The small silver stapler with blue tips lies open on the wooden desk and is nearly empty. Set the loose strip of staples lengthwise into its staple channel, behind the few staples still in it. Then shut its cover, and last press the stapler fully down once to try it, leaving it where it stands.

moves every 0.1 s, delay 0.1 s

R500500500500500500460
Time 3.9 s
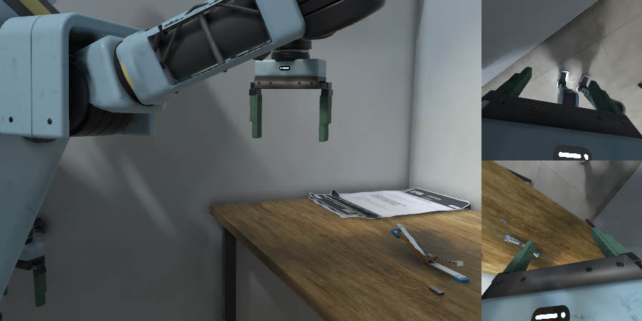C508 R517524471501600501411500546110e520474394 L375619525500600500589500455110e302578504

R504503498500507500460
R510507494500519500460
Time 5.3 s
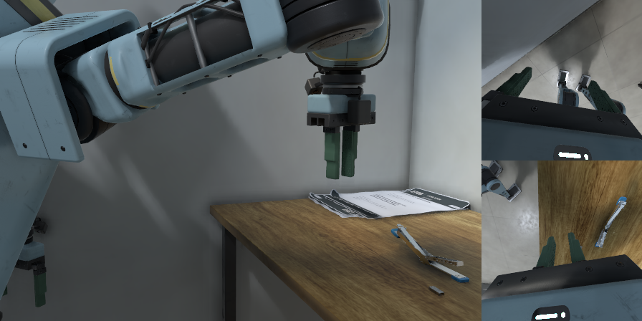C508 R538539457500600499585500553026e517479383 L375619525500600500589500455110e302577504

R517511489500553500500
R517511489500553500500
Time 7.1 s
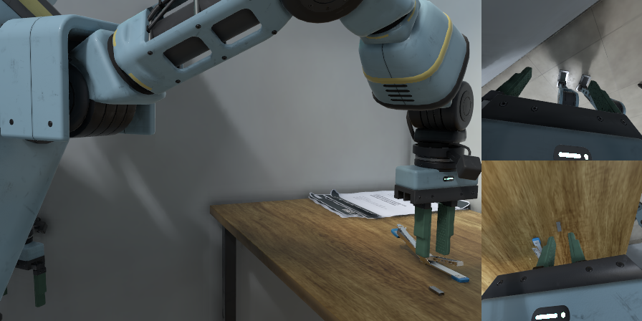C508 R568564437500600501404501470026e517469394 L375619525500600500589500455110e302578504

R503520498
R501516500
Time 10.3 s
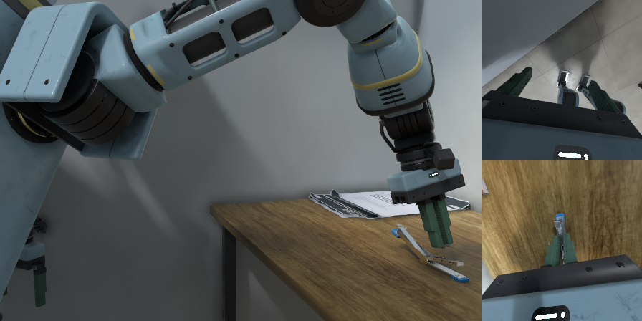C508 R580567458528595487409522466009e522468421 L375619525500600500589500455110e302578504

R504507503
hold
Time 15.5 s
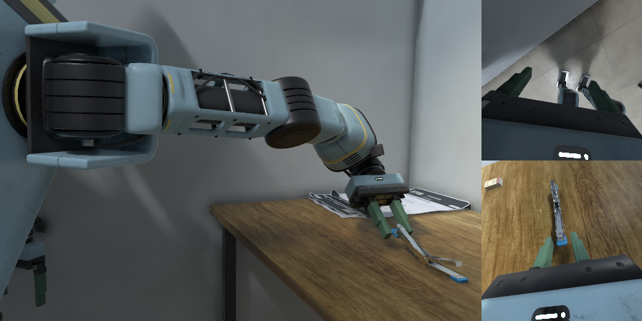C508 R571570487523565427404500471035e516512468 L375619525500600500589500455110e302577504

hold
hold
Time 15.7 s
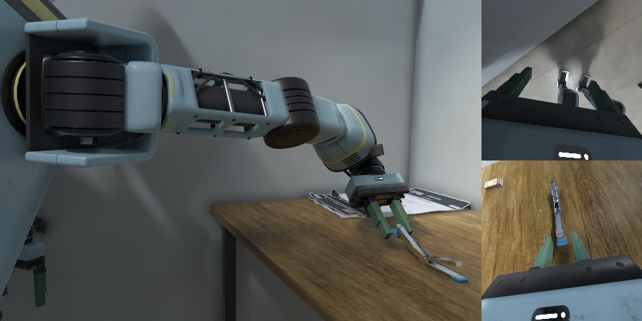C508 R571571487523565427404501470035e516513468 L375619525500600500589500455110e302577503

hold
R500500500500500500478
hold
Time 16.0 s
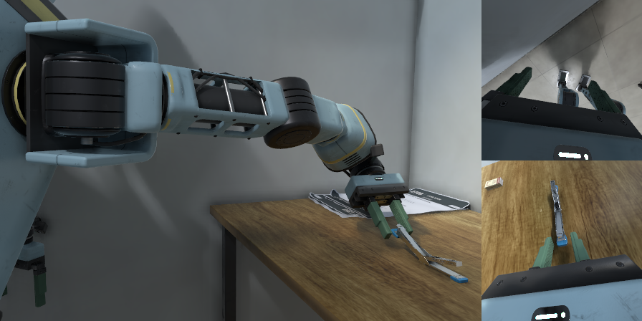C508 R571571487523565427404501470035e516512468 L375619525500600500589500455110e302577503

hold
hold
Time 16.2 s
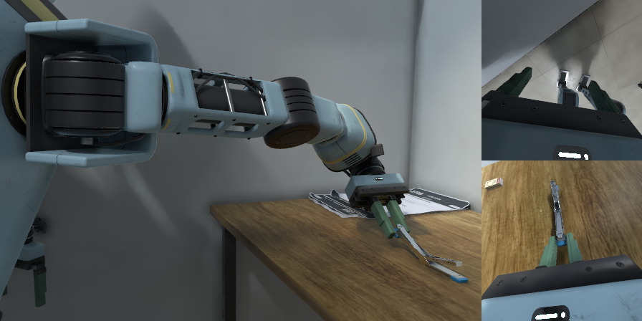C508 R571571487523565427404501470019e516512468 L375619525500600500589500455110e302577503

R500499500501500501500
R500496500505500502492
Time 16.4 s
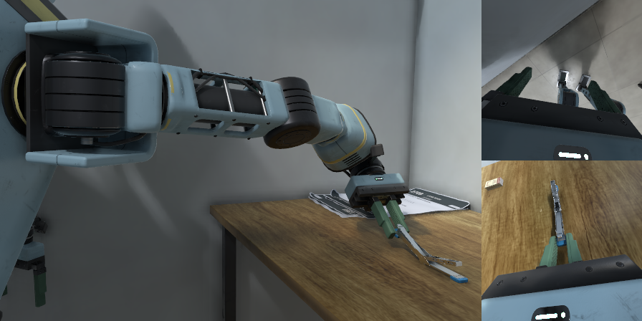C508 R571571487523565427405500470018e516512468 L375619525500600500589500455110e302577503

R501493499510500503500
R501490496515500504500e521474467
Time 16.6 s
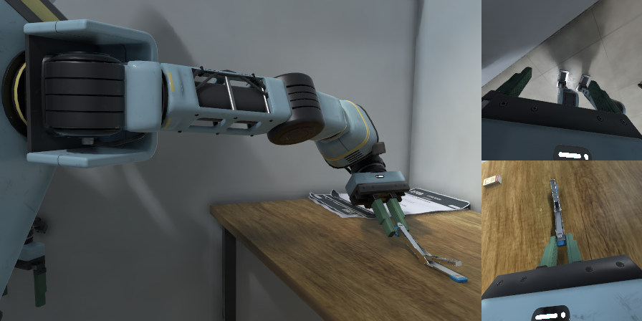C508 R571569487521570432405500470018e519509463 L375619525500600500589500455110e302577503

R501488495517500506500
R501488494518500506500
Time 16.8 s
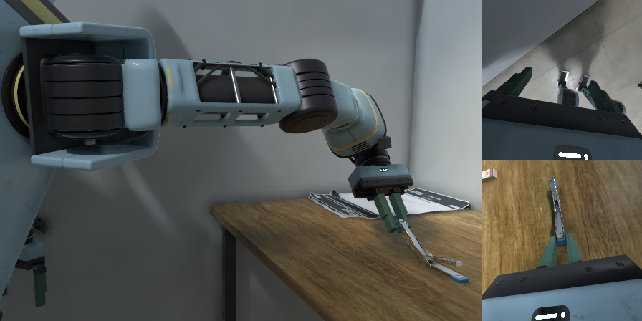C508 R571567487520577439405501470018e521505459 L375619525500600500589500455110e302577503

R502488494518500506500
R502489494517501506500
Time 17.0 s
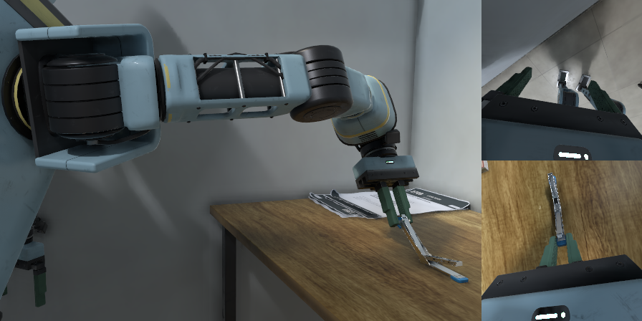C508 R572564485515587453405501470018e527499446 L375619525500600500589500455110e302577504

R502490493517501506500
R502490492518500506500
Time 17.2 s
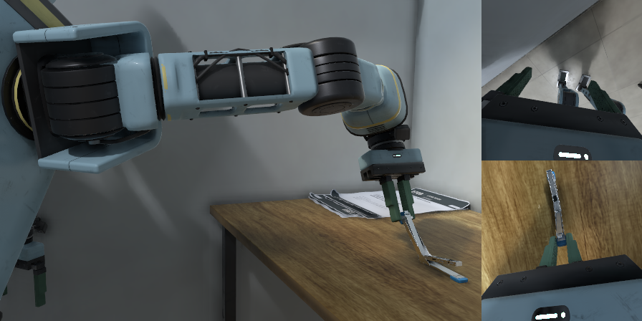C508 R572562484512592462404500471018e528498442 L375619525500600500589500455110e302577504

R502490492518500505500
R503491491517500505500
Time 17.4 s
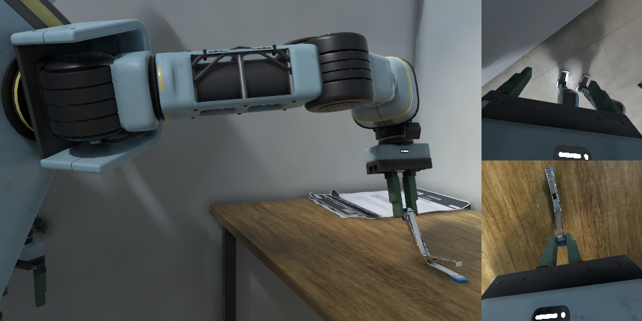C508 R572560482508596475404500470018e529497433 L375619525500600500589500455110e302577504

R503492490517500506500
R503493490518500506500
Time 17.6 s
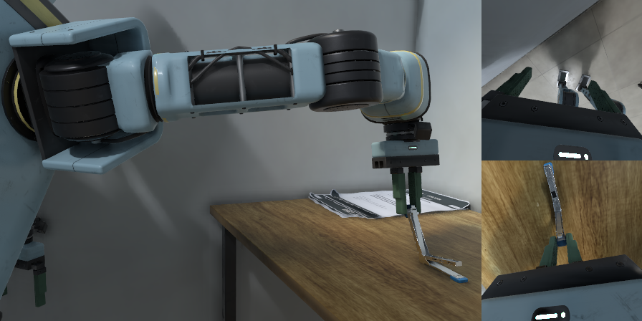C508 R573558480503599491404500471018e530497421 L375619525500600500589500455110e302577504

R503494489518500506500
R504494489517500506500
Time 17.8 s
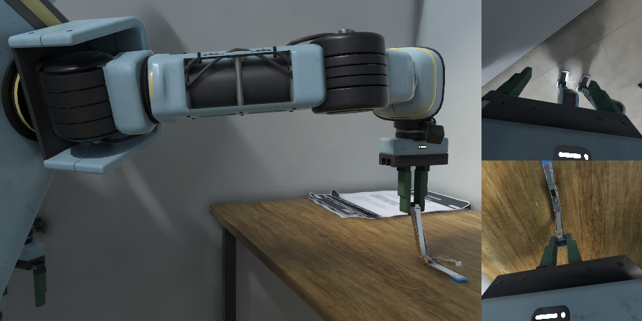C508 R574557478499600504404500471018e530498413 L375619525500600500589500455110e302577504

R504495489517500506500
R504496489518500506500
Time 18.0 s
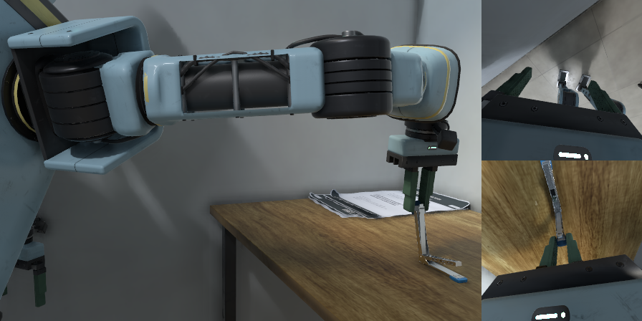C508 R575556476496599514404500471018e530499410 L375619525500600500589500455110e302577504

R503496488517500505500
R504497487517500505500
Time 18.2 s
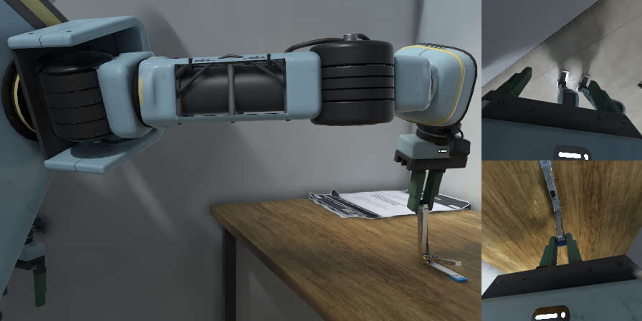C508 R575555474492596527404500471018e529501404 L375619525500600500589500455110e302577504

R504498488518500506500
R504500488518500506500
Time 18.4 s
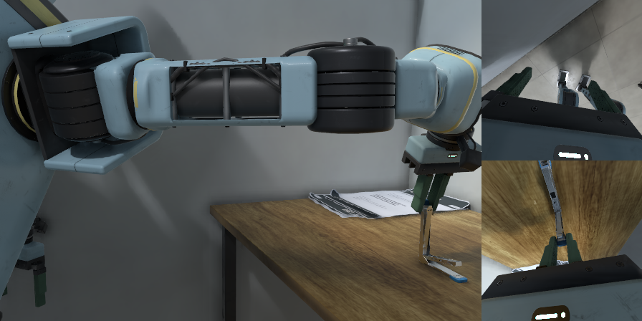C508 R576554470487590542404500470018e526503396 L375619525500600500589500455110e302577504

R504501488517500506500
R504502488517500506500
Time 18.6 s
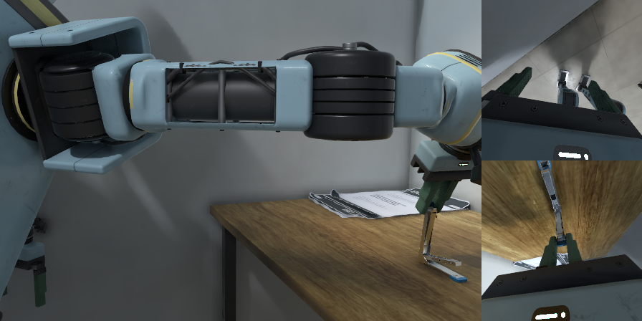C508 R577554468483583553405500470018e525504392 L375619525500600500589500455110e302577504

R504503488517500505500
R504503488518500505500
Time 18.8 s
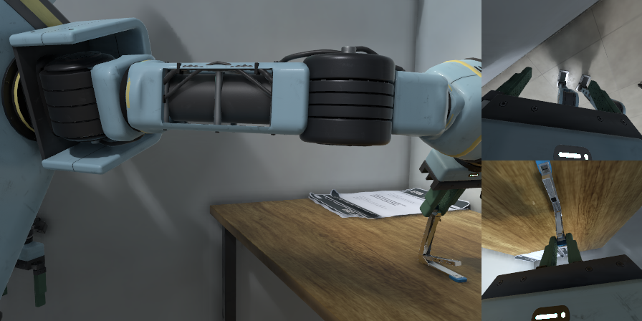C508 R578555466481577561405500470018e525505391 L375619525500600500589500455110e302577504

R504503488517501505500
R503503490514501505500
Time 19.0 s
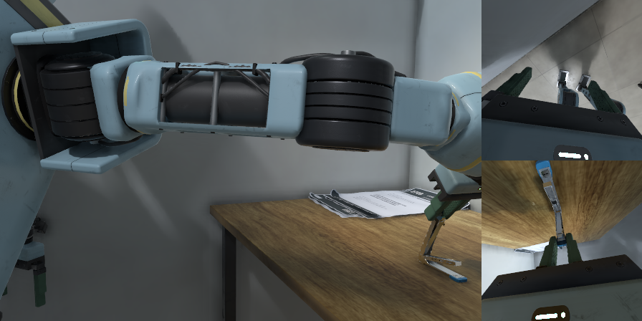C508 R579555463478567571404500470018e524506389 L375619525500600500589500455110e302577504

R502503493510500504500
R501502497505500502500
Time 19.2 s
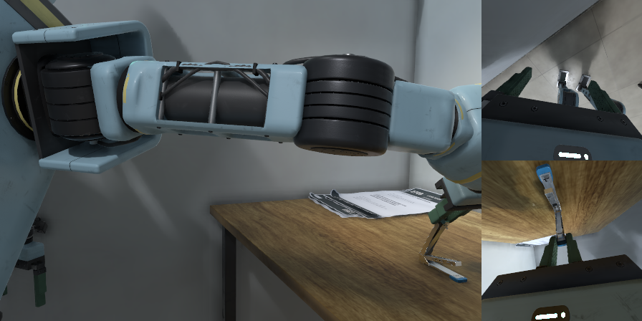C508 R579556461476559577404500471018e523507388 L375619525500600500589500455110e302577504

hold
R500500500
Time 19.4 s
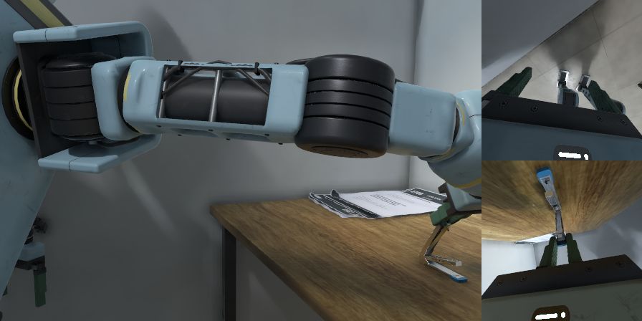C508 R579556461476557579404500471018e524507388 L375619525500600500589500455110e302577504

hold
R500500500500500500515
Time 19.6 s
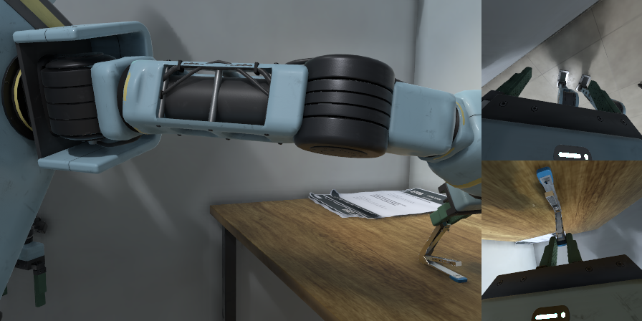C508 R579556461476557579404499471018e524507388 L375619525500600500589500455110e302577504

R500500500500500500512
hold
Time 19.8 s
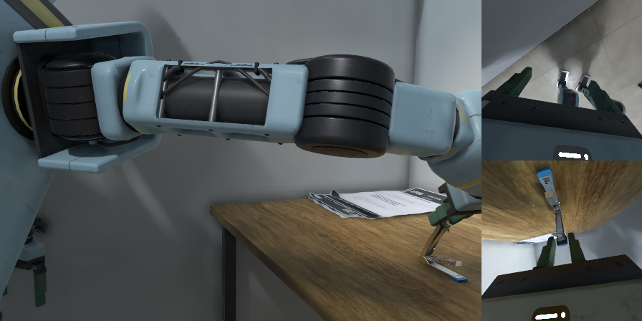C508 R579556461476557579404499471032e524507388 L375619525500600500589500455110e302577504

hold
R499499500498500499500
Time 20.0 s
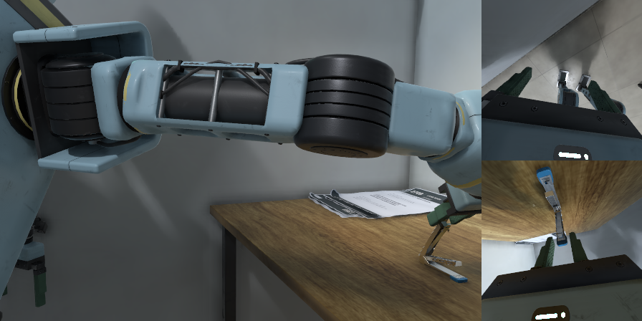C508 R579556461476557579404499471030e524507388 L375619525500600500589500455110e302577504

R499495500491499497500
R500490500485499495500
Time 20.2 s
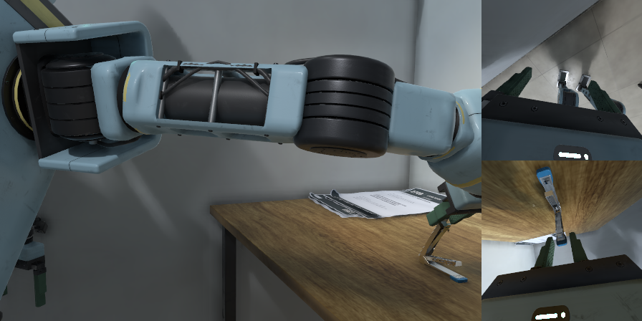C508 R579555461476561575404500470030e523507388 L375619525500600500589500455110e302577504

R501488500482500494500
R501489498482500494500
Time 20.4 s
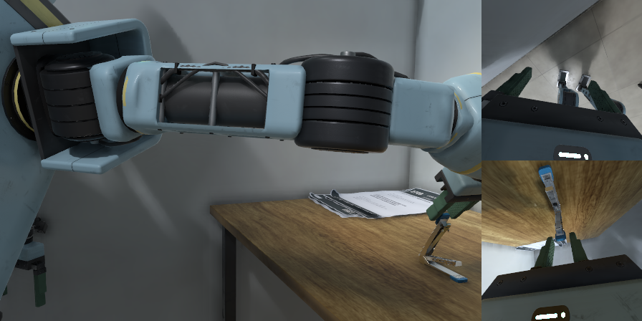C508 R579553461478569569405500470030e523506388 L375619525500600500589500455110e302577504

R501488498482500494500
R501490499484500495500
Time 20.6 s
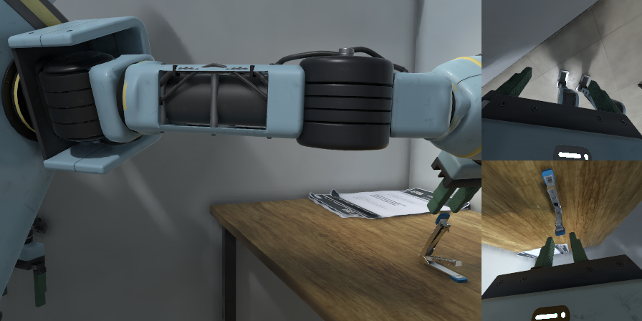C508 R579551460482579559405500470030e524505388 L375619525500600500589500455110e302577504

R501494500491500497500
R500498500497500499500
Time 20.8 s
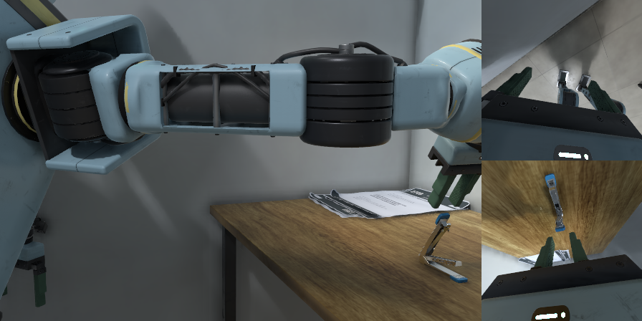C508 R580549460485585550404500470030e524504389 L375619525500600500589500455110e302577504

hold
R500500500
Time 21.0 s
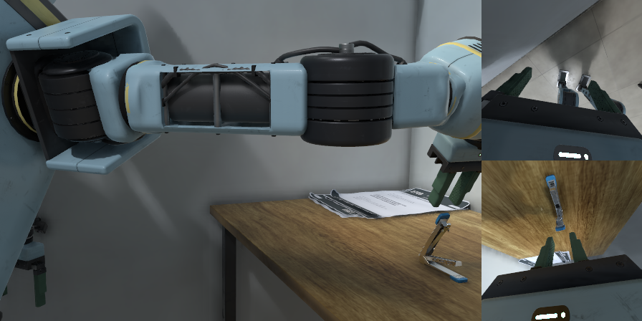C508 R580549460485586549404500470030e524504390 L375619525500600500589500455110e302577504

R500501500498500499470
R500503500491500497500
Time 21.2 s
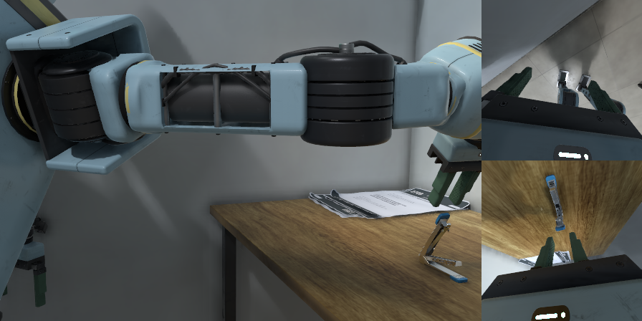C508 R580549460485586549404500470030e524504390 L375619525500600500589500455110e302577504

R501504499485501495500
R501504500482501495500
